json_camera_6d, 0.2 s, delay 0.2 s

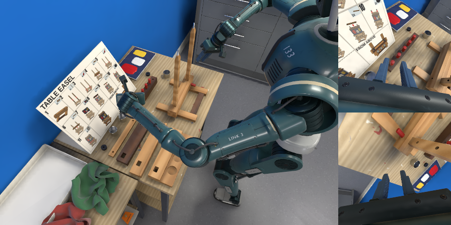R 165 -277 1156, -47 46 75, -78 18 -60, 28. L -160 -72 996, -7 -18 98, 100 -6 6, 28. Base. Camera 921, 1 -57 -82
{"right": {"position": [0.165, -0.277, 1.156], "rotation": [0.413, 0.868, -0.277, -0.781, 0.181, -0.597], "gripper": 0.028}, "left": {"position": [-0.160, -0.072, 0.996], "rotation": [-0.051, -0.981, -0.188, 0.996, -0.063, 0.056], "gripper": 0.028}, "base": [0.000, 0.000, 0.000]}

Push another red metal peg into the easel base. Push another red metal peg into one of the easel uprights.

{"right": {"position": [0.135, -0.308, 1.166], "rotation": [0.250, 0.824, -0.508, -0.867, -0.043, -0.496], "gripper": 0.028}, "left": {"position": [-0.160, -0.069, 1.026], "rotation": [-0.036, -0.981, -0.191, 0.997, -0.048, 0.057], "gripper": 0.028}, "base": [0.000, 0.000, 0.000]}
